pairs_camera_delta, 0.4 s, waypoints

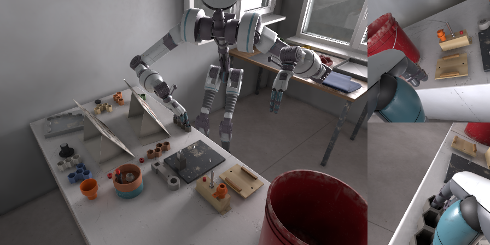R -12 -7 1690, 18 72 67, 62 45 -64, 71, tips 21 -4 153, 21 120 154, 8 54 93. L 479 -105 1337, 2 81 59, 40 -55 74, 119, tips 21 14 152, 30 -130 154, 6 -130 154. Base. Camera 1028, -2 -81 -59

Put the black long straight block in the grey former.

R: position x=+0 y=+3 z=+3 rotation rx=+0.0 ry=+0.0 rz=+0.1 grip=-7 thumb thumb_x=+0 thumb_y=+6 thumb_z=+0 index index_x=+0 index_y=-5 index_z=+0 middle middle_x=+0 middle_y=+0 middle_z=+0 | L: position x=+0 y=+0 z=+0 | base forward=+0 left=+0 turn_left=+0.0
